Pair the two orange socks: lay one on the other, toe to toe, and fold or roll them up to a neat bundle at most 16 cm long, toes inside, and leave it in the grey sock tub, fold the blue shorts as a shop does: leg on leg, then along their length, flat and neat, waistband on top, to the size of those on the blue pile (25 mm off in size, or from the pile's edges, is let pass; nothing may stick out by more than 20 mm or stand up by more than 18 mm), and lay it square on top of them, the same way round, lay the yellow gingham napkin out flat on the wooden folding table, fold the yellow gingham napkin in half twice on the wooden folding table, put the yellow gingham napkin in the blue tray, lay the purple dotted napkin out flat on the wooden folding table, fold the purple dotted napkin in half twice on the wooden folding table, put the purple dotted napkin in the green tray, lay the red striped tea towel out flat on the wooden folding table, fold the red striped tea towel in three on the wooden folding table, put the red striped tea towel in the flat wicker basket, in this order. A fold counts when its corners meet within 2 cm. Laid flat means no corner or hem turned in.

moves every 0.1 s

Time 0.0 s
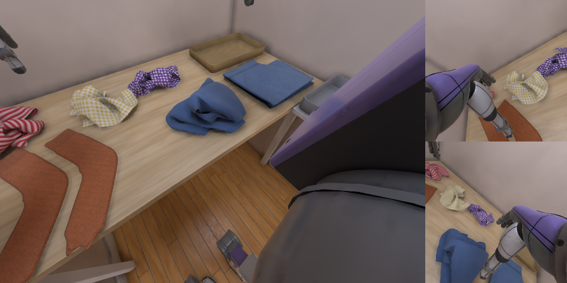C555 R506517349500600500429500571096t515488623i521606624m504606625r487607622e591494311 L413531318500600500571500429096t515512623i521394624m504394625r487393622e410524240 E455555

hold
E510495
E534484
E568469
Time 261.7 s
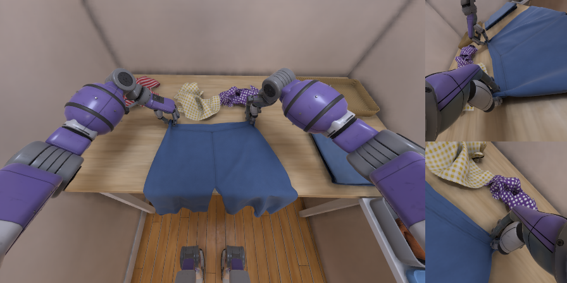C557 R541622355505597475479526594000t516541623i525553625m505551624r490543556e587567283 L456621351500600500402500482000t517456622i524442626m506446624r490457556e416572279 E500557

hold
hold
hold
Rt502518493i497489496m500493497
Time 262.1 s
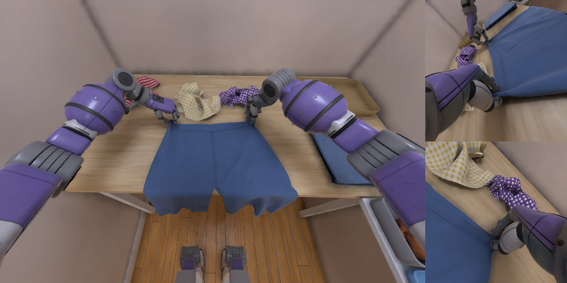C557 R541622355505597475479526594000t516541623i525553625m505551624r490543556e587567283 L456621351500600500402500482000t517456622i524442626m506446624r490457556e416572279 E500557

Rt501507497i498498499m501502499r500499502
Rt499488500i500513500m501516501r500499505
Rt499477501i499521500m500520501r500498509
Rt498474501i499519499m500522501r500498508 L498499501
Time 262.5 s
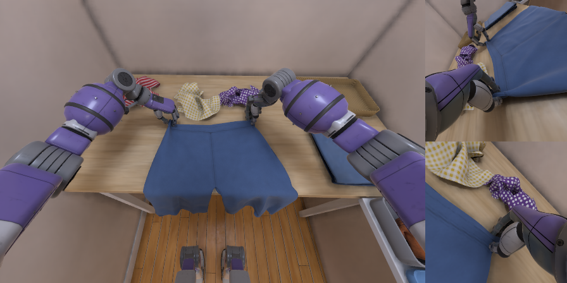C557 R542622355506597475479526594019t516531623i525566626m506565625r490541561e587567283 L456621351500600500402500482000t517456622i524443626m506447624r490457556e416571279 E500557

Rt499481500i499513499
R499499500t499494500i500505500m500505500
Ri500501500
Rt500502500
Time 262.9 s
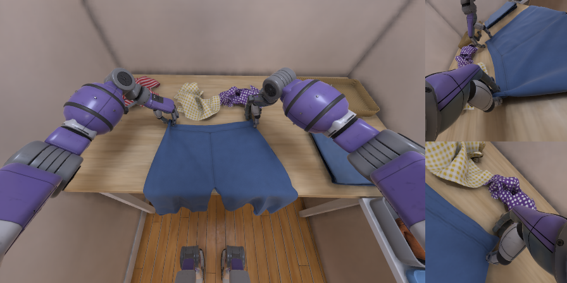C557 R542622355506597475479526594047t515515624i524578625m506577625r490540566e587567283 L456621351500600500402500482000t517456622i524443626m506447624r490457556e416571279 E500557

Rt500502500i500499500
hold
hold
hold
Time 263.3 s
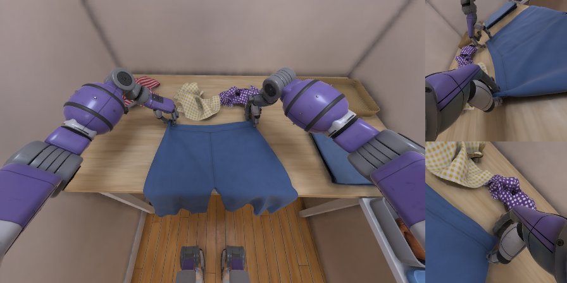C557 R542622355506597475479526594045t515517624i524577625m506577625r490540566e587567283 L456621351500600500402500482000t517456622i524443626m506447624r490457556e416571279 E500557

hold
hold
hold
hold
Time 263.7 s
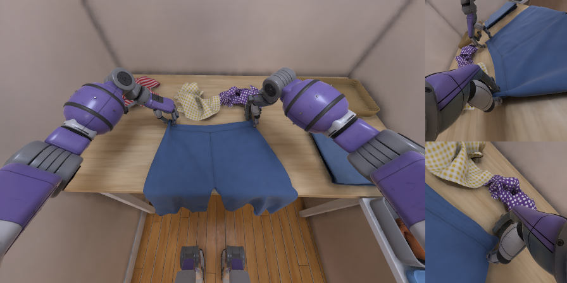C557 R542622355506597475479526594045t515517624i524577625m506577625r490540566e587567283 L456621351500600500402500482000t517456622i524443626m506447624r490457556e416571279 E500557

R500496501 L500500500500499500500
R500491501501499500500 L500500500500498500500
R499484502502499501500 L500500500500497500500
R498481501503498501500 L500500501500496500500
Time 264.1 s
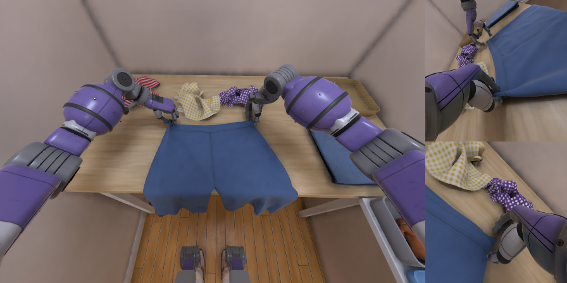C557 R542618356505597476478524595045t515517624i524577625m506577625r490540566e588565283 L456621351500600500402500479000t517456622i524443626m506447624r490457556e416572278 E500557

R496481498503497501500 L500500501500495500500
R493483494503495501500 L499500501500495500500
R488486487503492501500e510495495 L499500500500496500500
R483489480503489502500 L500500500500496500500
